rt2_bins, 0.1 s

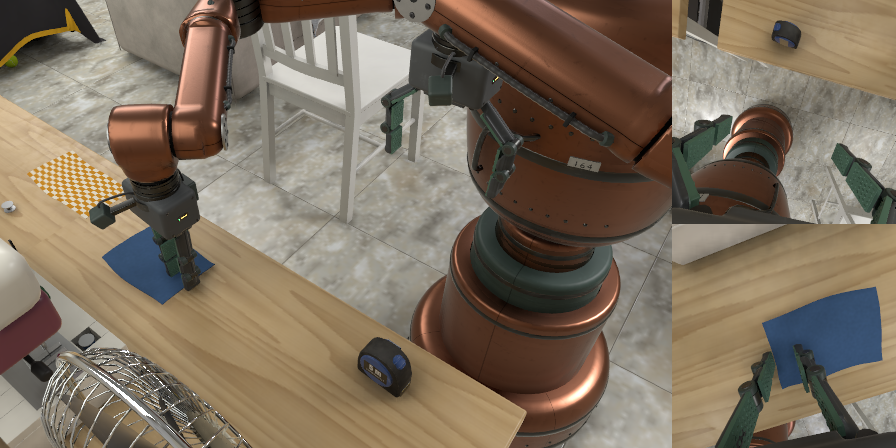R 651 -389 772, 0 -3 -100, -7 -100 3, 32. L 425 -75 984, 0 0 -100, 0 -100 0, 138. Camera 971 173 1466, -56 -43 -71, -61 80 -1

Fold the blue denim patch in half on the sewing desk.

0 128 128 128 128 128 128 197 128 128 128 128 128 128 0
